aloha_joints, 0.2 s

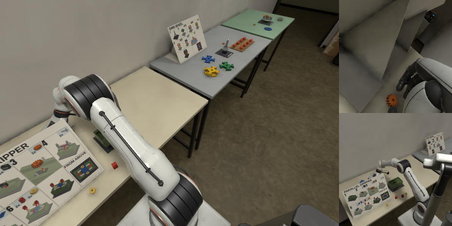R joints 0 52 74 18 83 -145, 672 141 8, -1 4 -100, -20 98 5, 25, tips 23 34 155, 23 99 157, 9 62 106, -14 57 94, -30 55 84. Torso joints 511. Base. Camera -5 98 756, 45 -50 -74, -74 -67 0
[-0.004, 0.903, 1.284, 0.316, 1.442, -2.538, 0.18, 0.023, 0.034, 0.155, 0.023, 0.099, 0.157, 0.009, 0.062, 0.106, -0.014, 0.057, 0.094, -0.030, 0.055, 0.084, 0.511, 0.000, 0.000, 0.000]

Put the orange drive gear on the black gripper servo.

[-0.004, 0.912, 1.289, 0.328, 1.427, -2.545, 0.18, 0.023, 0.035, 0.155, 0.023, 0.099, 0.157, 0.009, 0.062, 0.106, -0.014, 0.057, 0.094, -0.030, 0.055, 0.084, 0.511, 0.000, 0.000, 0.000]
